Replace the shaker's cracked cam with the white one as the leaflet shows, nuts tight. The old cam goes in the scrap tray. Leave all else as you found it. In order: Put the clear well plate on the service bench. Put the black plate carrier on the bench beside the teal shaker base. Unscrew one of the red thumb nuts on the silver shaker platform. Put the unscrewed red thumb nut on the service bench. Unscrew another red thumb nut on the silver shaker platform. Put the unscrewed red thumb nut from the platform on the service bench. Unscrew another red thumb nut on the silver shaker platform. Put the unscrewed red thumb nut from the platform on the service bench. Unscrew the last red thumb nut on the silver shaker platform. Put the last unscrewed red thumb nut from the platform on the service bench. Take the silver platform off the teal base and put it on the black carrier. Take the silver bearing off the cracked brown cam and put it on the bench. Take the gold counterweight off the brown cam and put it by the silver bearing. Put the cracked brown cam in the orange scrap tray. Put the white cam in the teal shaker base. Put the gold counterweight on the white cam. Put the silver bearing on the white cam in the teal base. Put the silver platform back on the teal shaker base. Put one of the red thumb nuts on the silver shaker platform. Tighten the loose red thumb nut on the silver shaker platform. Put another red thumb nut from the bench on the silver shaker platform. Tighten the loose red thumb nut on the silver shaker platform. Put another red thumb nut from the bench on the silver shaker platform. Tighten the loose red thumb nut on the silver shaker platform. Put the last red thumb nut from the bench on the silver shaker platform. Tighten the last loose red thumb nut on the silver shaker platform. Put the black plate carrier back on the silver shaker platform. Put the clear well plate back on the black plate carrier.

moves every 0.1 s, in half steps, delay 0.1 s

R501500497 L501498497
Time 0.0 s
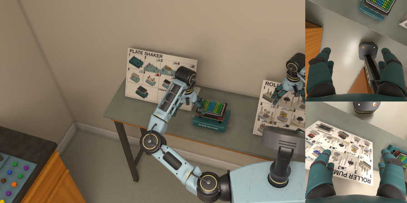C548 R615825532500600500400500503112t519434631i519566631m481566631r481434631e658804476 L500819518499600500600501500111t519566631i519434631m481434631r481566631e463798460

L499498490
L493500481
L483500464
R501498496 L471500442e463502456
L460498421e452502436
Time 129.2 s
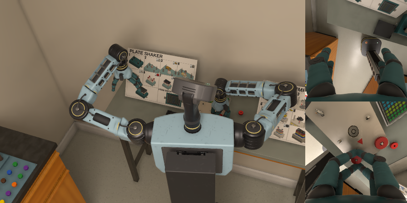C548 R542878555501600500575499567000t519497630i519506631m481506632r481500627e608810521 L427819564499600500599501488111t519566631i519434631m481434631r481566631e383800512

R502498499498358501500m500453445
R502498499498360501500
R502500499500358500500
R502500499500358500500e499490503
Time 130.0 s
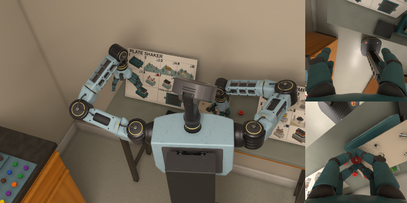C548 R541878556500600501428500570000t519497630i519506631m481507632r481500627e607808522 L427819564499600500599501488111t519566631i519434631m481434631r481566631e383800512

hold
R501498497500496500500t499531475i500456456m500454453r500536464
Rt499527481i500460466m500459463r500532473
Rt500526481i500461467m500459464r500531474
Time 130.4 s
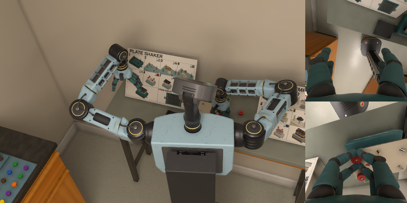C548 R541878556500600500420500560000t519497630i519506631m481507632r481500627e607808522 L427819564499600500599501488111t519566631i519434631m481434631r481566631e383800512

R501500497500502500500t500524484i500464471m500462469r500528478
R501500497500506500500t500511493i500479486m500477484r500514491
R501500497500518500500t499495500i500499498m500498497r500494502
R501500497500534500500t499490501i500507500m500506499r500487504
R501500497500564500500r500487504
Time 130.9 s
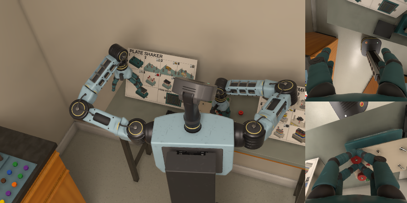C548 R541878557500600500423500564000t519494630i519506630m481509632r481498627e607808522 L427819564499600500599501488111t519566631i519434631m481434631r481566631e383800512

R501500497500598500500i500507501
R501498497500624500500m500502500r500493502
R502498499502638499500r500498501e502502499
R502498499502644499500
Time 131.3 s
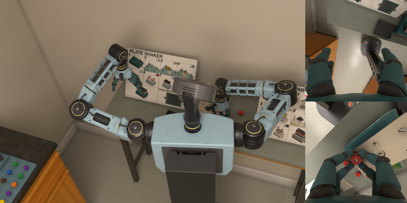C548 R541878556500600500460500592010t518487631i519513631m481513631r481487631e607809522 L427819564499600500599501488111t519566631i519434631m481434631r481566631e383800512

R501500497500644500500
R501500497501644502500
R501500497500644500500e500506500
R501498497502644499500
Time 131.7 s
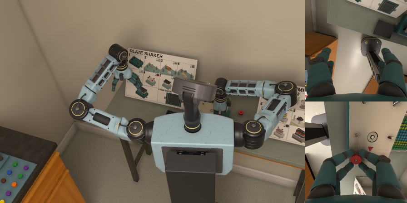C548 R542878556500600500551500586011t518487631i519514631m481514631r481486632e608811521 L427819564499600500599501488111t519566631i519434631m481434631r481566631e383800512

R501498497500644500500
R501498497502644499500
R502500499500644500500e500502500
R501500497500644500500
